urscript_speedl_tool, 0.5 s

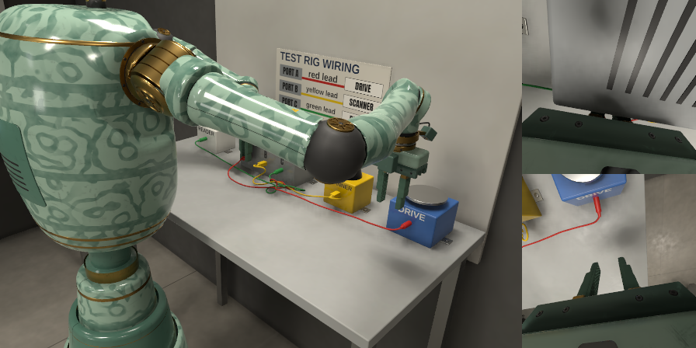R 278 432 818, 0 100 0, 70 0 -72, 34. L -43 532 1289, 0 100 0, 70 0 -72, 12. Base. Camera 584, 0 42 91, 100 -1 0

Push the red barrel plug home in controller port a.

speedl(in_tool([0.000, 0.000, 0.000, 0.00, 0.00, 0.00]), a=5) # right
rq_move(177) # right
speedl(in_tool([0.019, -0.002, -0.002, 0.00, 0.00, 0.00]), a=5) # left
rq_move(255) # left
set_base([0.000, 0.000, 0.000])
